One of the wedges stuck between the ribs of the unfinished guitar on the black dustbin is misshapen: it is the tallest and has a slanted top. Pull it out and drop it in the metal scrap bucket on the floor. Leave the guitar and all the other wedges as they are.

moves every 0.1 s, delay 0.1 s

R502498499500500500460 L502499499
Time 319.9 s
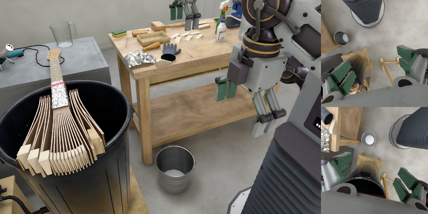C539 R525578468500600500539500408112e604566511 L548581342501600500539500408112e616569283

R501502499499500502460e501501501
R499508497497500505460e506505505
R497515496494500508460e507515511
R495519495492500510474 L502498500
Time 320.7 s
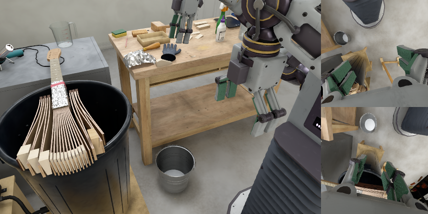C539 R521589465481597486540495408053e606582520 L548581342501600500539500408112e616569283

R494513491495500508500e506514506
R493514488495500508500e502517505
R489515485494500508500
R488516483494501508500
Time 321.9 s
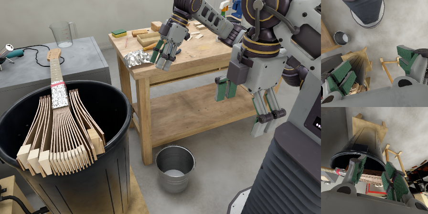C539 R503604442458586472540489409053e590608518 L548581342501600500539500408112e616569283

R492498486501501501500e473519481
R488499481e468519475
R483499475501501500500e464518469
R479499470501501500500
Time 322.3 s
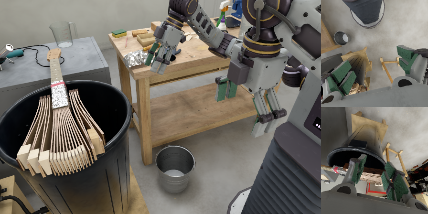C539 R498604435458586473539490408053e578617509 L548581342501600500540500408112e616569283

R476497465502502501500
R473496459502502501500
R470497454502502501500
R469499455502502500500
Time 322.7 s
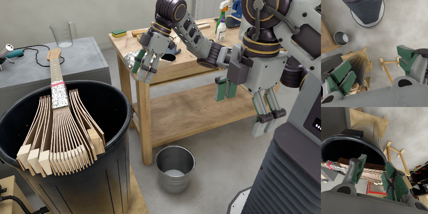C539 R486604420457587476537492407053e562621492 L548581342501600500539500408112e616569283

R469500456502502501500
R469500456502502501500
R469500456502502501500
R469499456501502501500
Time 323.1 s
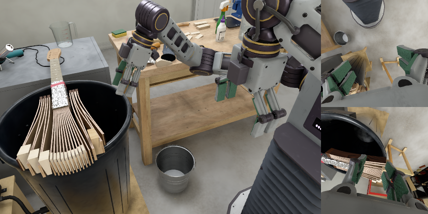C539 R472604401458588480534495406053e550619471 L548581342501600500539500408112e616569283

R469499457501502501500
R469499457501502501500
R471501461501502502500
R475503466501502502500
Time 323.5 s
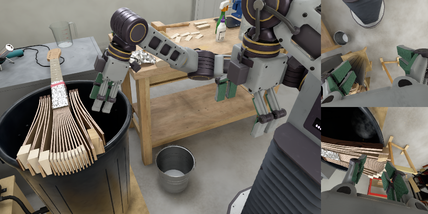C539 R458604382458589483532497405053e545611450 L548581342501600500539500408112e616569283

R484507478
R493510489
R498509497
R501505499
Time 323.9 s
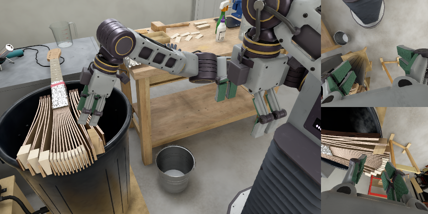C539 R452608374457589485531499405053e544608438 L548581342501600500539500408112e616569283

R502502500
hold
hold
hold
hold
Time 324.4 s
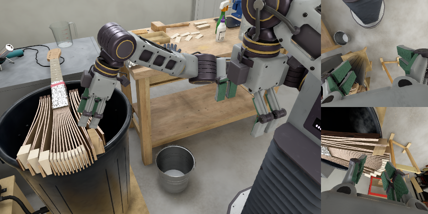C539 R452609374456588485531499405053e544609439 L548581342501600500539500408112e616569283

hold
R502497500
R503496500
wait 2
R502498499501500500500
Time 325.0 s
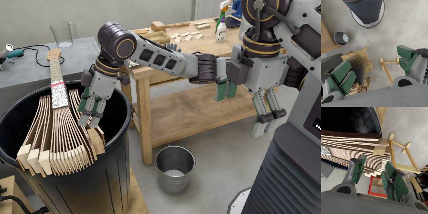C539 R452609374456588484531499405053e544609439 L548581342501600500539500408112e616569283

hold
R502500499
R501508499e500502500
R499517498e500507501
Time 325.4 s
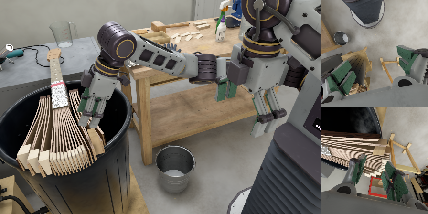C539 R452609373456589485531499405053e544609439 L548581342501600500539500408112e616569283

R499523496e500511500
R501524495
R502520496
R503514498
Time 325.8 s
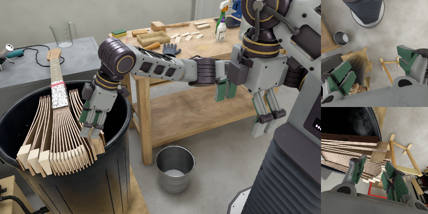C539 R451619372456589485531499405053e544613440 L548582342501600500540500408112e616569283

R503509499
R502504499
R502501499
hold
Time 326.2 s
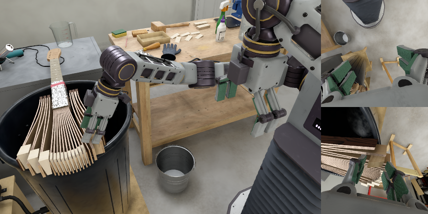C539 R452623372456589485531499405053e544616442 L548581342501600500539500408112e616569283

hold
hold
R502498500500500500460
R502498500500500500460
R502498500500500500460
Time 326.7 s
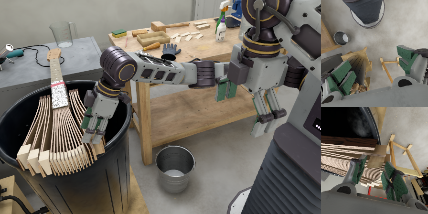C539 R452624372456589485531499405044e544617442 L548581342501600500539500408112e616569283

R502498500500500500463
hold
hold
R501493500
R501485501
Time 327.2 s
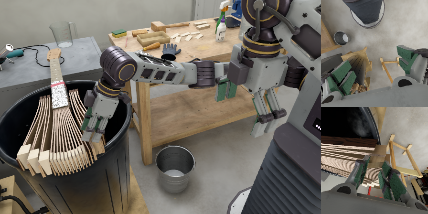C539 R452624372456589485531499405035e544617442 L548581342501600500539500408112e616569283

R502475502
R502467503
R502463503
R502467502
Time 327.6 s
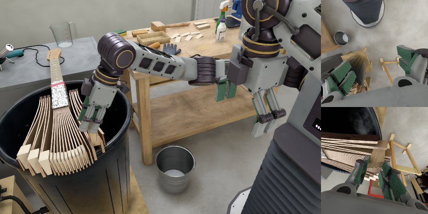C539 R451613373456589485531499405035e544612440 L548581342501600500539500408112e616569283

R502477501
R502488500
hold
hold
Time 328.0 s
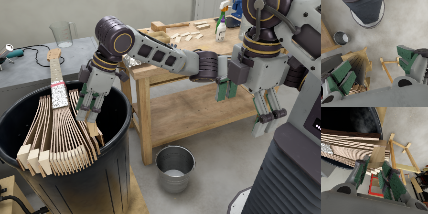C539 R452605374456589485531499405035e545606437 L548581342501600500539500408112e616569283

hold
hold
R511498506
R521499514
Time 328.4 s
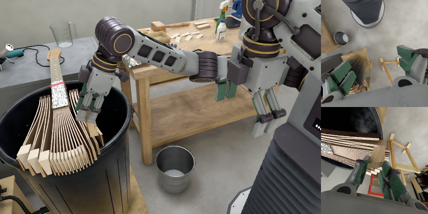C539 R452606374456589485531499405035e544606437 L548581342501600500539500408112e616569283

R530501524501501499500e500515532
R536503530501501497500
R540505533502501497500
R541507534502501497500
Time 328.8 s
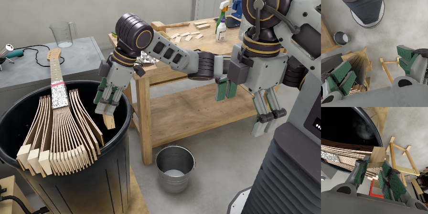C539 R465607384457589487529500404035e545612451 L548581342501600500539500408112e616569283

R541510536502501496500
R540513538502501496500
R539518539502501496500
R538522539502501496500e521514544
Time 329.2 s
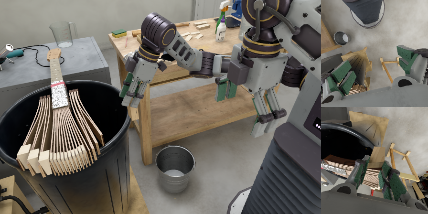C539 R481612400459591490528502404035e550621468 L548581342501600500539500408112e616569283

R534527537503501496500
R529530536503501497500
R526534535502501497500
R525536535502501497500
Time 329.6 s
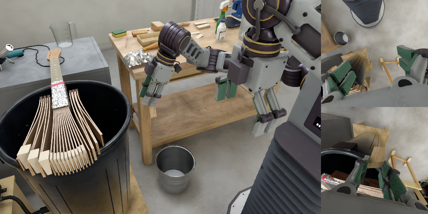C539 R494625415463592493527504404035e560626488 L548582342501600500539500408112e616568283

R523538534502501497500
R520539532502501497500
R516541531502501497500
R512542529502501497500
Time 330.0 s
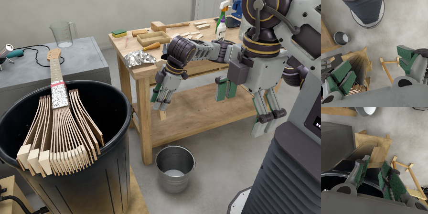C539 R503642430466594496526505403035e576624507 L548581342501600500539500408112e616568283

R511545529
R511546529501501498500
R512545529502501498500
R512544529502501498500e518476508
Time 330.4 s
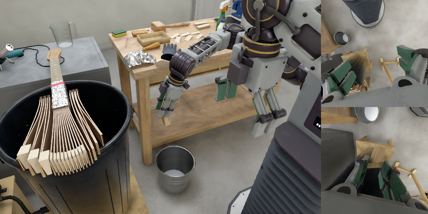C539 R507662442469595499524507403035e591609518 L548581342501600500540500408112e616568283

R511544530501501498500
R509542530501501498500
R510543531502501498500
R511542531502501498500
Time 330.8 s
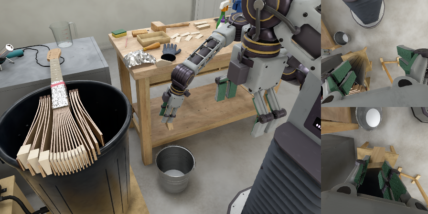C539 R511682455472596501523508403035e598599521 L548581342501600500540500408112e616569283

R512543531
R512544530502500499500
R512545530502501498500
R511544529502501498500
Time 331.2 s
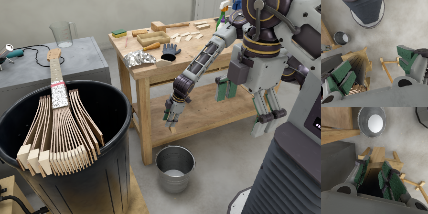C539 R515702468474597504523510403035e599596521 L548581342501600500539500408112e616569283

R510544529502501498500
R509544529502501498500
R509544528502501499500
R509545528502501499500
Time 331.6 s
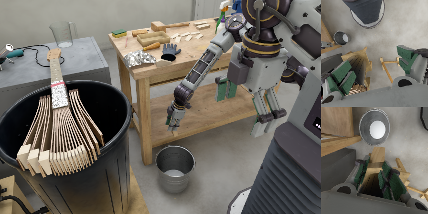C539 R519722481478597506522511403035e597600520 L548581342501600500539500408112e616569283

R509546527502501499500
R507546524502501499500
R507548521
R506549519501500499500
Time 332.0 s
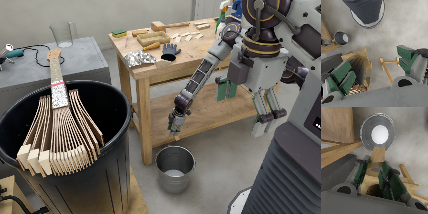C539 R522743492480598509521513403035e594610520 L548581342501600500539500408112e616569283

R506550517501500499500
R506551515502501499500
R505552513
R504552511
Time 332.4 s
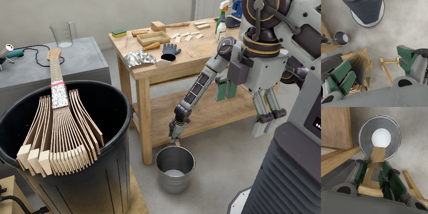C539 R524765499482598510520514403035e592627517 L548581342501600500539500408112e616569283

R504553510501500500500
R504552509
R502549506e496545473
R501543503
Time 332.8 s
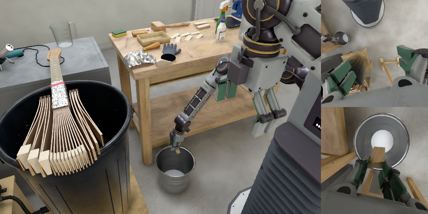C539 R525789504483598511521514403035e592647510 L548581342501600500539500408112e616569283

R500532500
R501520499501501500500
R499507499
R500501499
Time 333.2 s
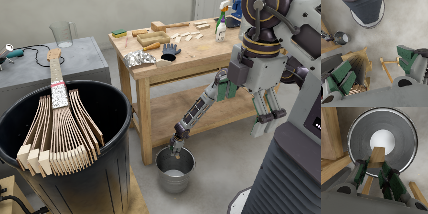C539 R526802505483598512520515403035e591660500 L548581342501600500539500408112e616569283

hold
hold
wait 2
R500497498
hold
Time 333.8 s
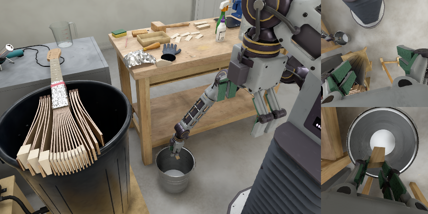C539 R525802505483598512520515403035e590661499 L548581342501600500539500408112e616569283

R500497499
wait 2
R500498500500500500540
R500498500500500500540
R501497499500500500540
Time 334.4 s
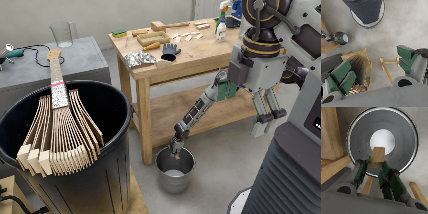C539 R525802505483598512520515403036e590661499 L548581342501600500539500408112e616569283

R501497499500500500540
R501498499500500501540
R501498499500500501527
hold
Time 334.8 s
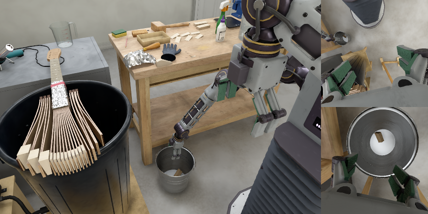C539 R525802504483598512520515403101e590661499 L548581342501600500539500408112e616569283

hold
R502495500
R503488498
R504479497
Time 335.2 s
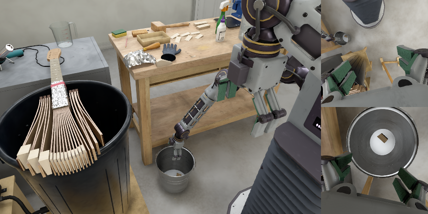C539 R525802504483598512520515403112e590661500 L548581342501600500539500408112e616569283

R505470497
R506468497
R506473497
R504481497
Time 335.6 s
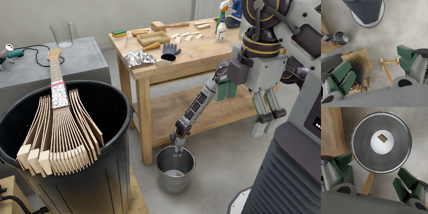C539 R527791503482598512520516403112e591650507 L548581342501600500539500408112e616569283

R502490499
hold
hold
R501498499
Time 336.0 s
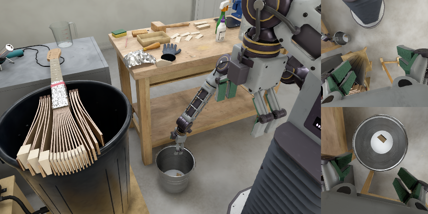C539 R528787503482598512520515403112e592646510 L548581342501600500540500408112e616569283

hold
hold
hold
hold
